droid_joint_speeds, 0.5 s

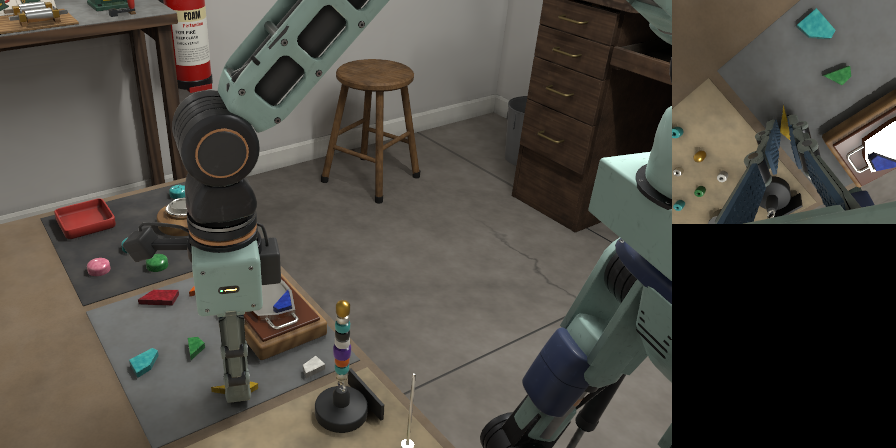R joints 0 48 2 87 -3 44 8, 591 11 26, 0 0 -100, -8 -100 0, 14. Torso joints 405. Base. Camera 638 557 548, -24 -82 -52, -96 27 1

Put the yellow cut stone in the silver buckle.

[0.11, -0.12, 0.08, 0.05, -0.02, 0.08, -0.23, 0.92, 0.000, 0.000, 0.000, 0.000]
